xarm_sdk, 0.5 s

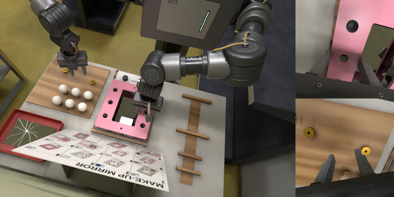R 341 -419 71, 0 0 -100, -34 94 0, 44. L 459 -77 64, 0 1 -100, -5 -100 -1, 59. Base. Camera 779 -81 767, -48 0 -88, -18 98 10
right.set_servo_cartesian([341.0, -419.4, 70.6, 179.9, 0.0, -160.3])
right.set_gripper_position(340)
left.set_servo_cartesian([458.6, -77.0, 63.9, -179.4, 0.3, -3.0])
left.set_gripper_position(458)
base.move(0.0, 0.0, 0.0)

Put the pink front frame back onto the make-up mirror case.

right.set_servo_cartesian([341.0, -418.9, 70.7, 179.9, -0.1, -160.3])
left.set_servo_cartesian([458.6, -77.7, 54.2, -179.8, 0.0, -3.0])
left.set_gripper_position(381)
base.move(0.1, 0.0, 0.0)
